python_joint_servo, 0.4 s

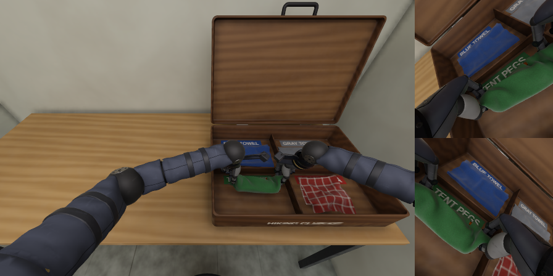R joints 59 61 -81 99 63 -58 41, 495 -299 73, -34 4 -94, 94 7 -34, 1, tips 15 38 124, 23 54 125, 6 55 124, -10 43 56, -22 42 50. L joints 57 1 -78 76 40 -82 69, 496 -106 73, -34 -3 -94, -94 7 34, 0, tips 15 -44 122, 24 -56 125, 6 -55 123, -10 -42 56, -22 -42 51. Torso joints 773. Base. Head 0 45. Camera 132 0 686, 71 0 -71, 0 -100 0
right.servo_j([1.023, 1.062, -1.420, 1.730, 1.098, -1.016, 0.711])
right.gripper.move(0.001)
right.move_thumb(0.015, 0.038, 0.124)
right.move_index(0.023, 0.054, 0.125)
right.move_middle(0.006, 0.055, 0.124)
right.move_ring(-0.010, 0.043, 0.056)
right.move_little(-0.022, 0.042, 0.050)
left.servo_j([0.991, 0.012, -1.365, 1.320, 0.702, -1.437, 1.203])
left.gripper.move(0.000)
left.move_thumb(0.015, -0.044, 0.122)
left.move_index(0.024, -0.056, 0.125)
left.move_middle(0.006, -0.055, 0.123)
left.move_ring(-0.010, -0.042, 0.056)
left.move_little(-0.022, -0.042, 0.051)
torso.move(0.773)
base.move(0.000, 0.000, 0.000)
head.move(-0.001, 0.787)

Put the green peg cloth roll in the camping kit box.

right.servo_j([0.979, 1.096, -1.453, 1.784, 0.989, -0.917, 0.794])
right.gripper.move(0.000)
right.move_thumb(0.016, 0.049, 0.120)
right.move_index(0.022, 0.049, 0.123)
right.move_middle(0.006, 0.051, 0.123)
right.move_little(-0.021, 0.042, 0.050)
left.servo_j([0.950, 0.043, -1.407, 1.390, 0.610, -1.409, 1.268])
left.move_thumb(0.016, -0.050, 0.120)
left.move_index(0.023, -0.051, 0.123)
left.move_middle(0.006, -0.054, 0.123)
left.move_ring(-0.011, -0.043, 0.056)
